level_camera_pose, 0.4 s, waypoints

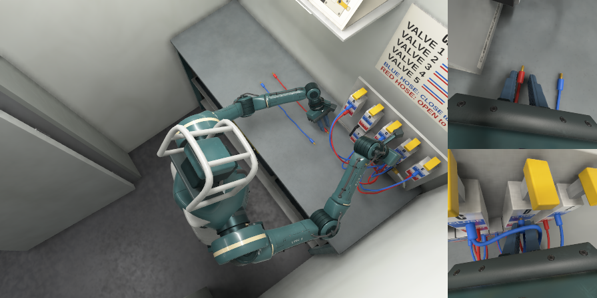R 490 1112 348, 71 71 6, 50 -43 -76, 11. L 312 1360 583, 35 81 -47, -80 0 -60, 22. Base. Camera 1393, -12 93 34, 99 12 0
R622778337571571506550457424011 L578840396535581453420500440022 B500500500

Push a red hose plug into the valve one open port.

R624778337572569507549457424000 L578845396534581453419500441022
